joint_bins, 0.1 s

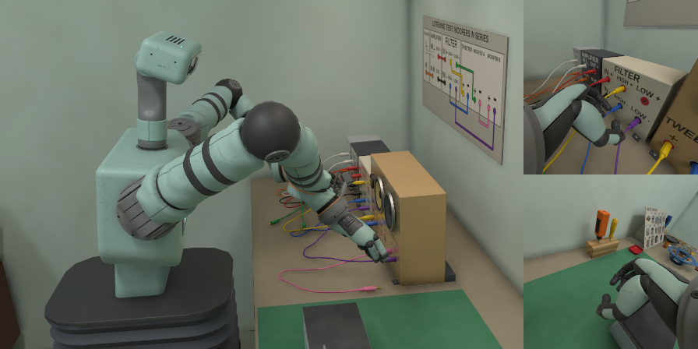R joints 128 58 -122 128 -141 87 -33, 493 -178 995, 38 25 -89, 45 -89 -6, 12, tips 14 23 90, 14 56 92, 5 37 62. L joints 93 91 -124 123 23 -71 -152, 510 418 908, 72 -24 -65, -33 -94 -2, 12, tips 14 -22 90, 14 -56 92, 5 -37 63. Torso joints 228. Base. Camera 288 -1239 1562, -1 94 -33, 100 -2 -9

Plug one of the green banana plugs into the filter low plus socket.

128 128 128 128 128 128 128 37 128 128 128 128 128 128 128 128 128 124 137 127 128 100 147 128 39 128 128 128 128 128 128 128 128 128 128 128 128 128
